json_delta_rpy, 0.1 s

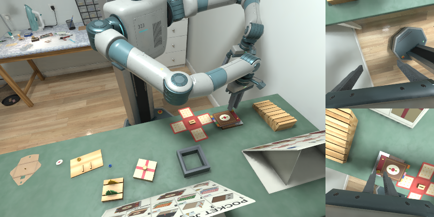R 604 126 68, 0 0 -100, -30 -95 0, 26. L 446 375 112, -22 5 -97, -54 -84 8, 128. Base. Camera 804 -549 707, -52 46 -72, 70 71 -4

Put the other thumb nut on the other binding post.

{"right": {"position": {"x": -7.6, "y": -15.8, "z": 11.5}, "rotation": {"roll": 0.2, "pitch": -0.2, "yaw": 2.2}}}
